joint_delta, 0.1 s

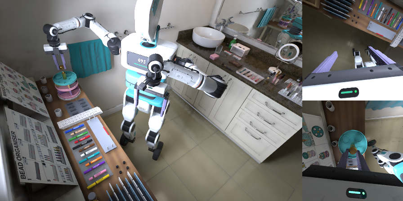R joints 60 117 -57 110 -75 92 129, 241 -563 253, 0 0 -100, -73 68 0, 31. L joints 109 40 -79 103 111 -108 68, 407 169 353, 0 0 -100, 0 -100 0, 128. Torso joints 400. Base. Camera 969 349 961, -70 -22 -68, -39 92 10

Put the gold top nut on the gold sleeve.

R498504477509494474500469 B500500500
